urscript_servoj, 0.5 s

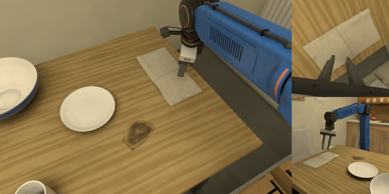R joints 101 4 100 -2 64 -61, 145 -686 72, -7 -20 -98, -63 -75 20, 37. Camera 520 -246 647, -27 -54 -80, -89 46 -2
servoj([1.7597, 0.0716, 1.7367, -0.0351, 1.1230, -1.0562])
rq_move(182)

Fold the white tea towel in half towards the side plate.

servoj([1.7616, 0.2360, 1.5276, -0.0448, 1.2490, -0.7094])
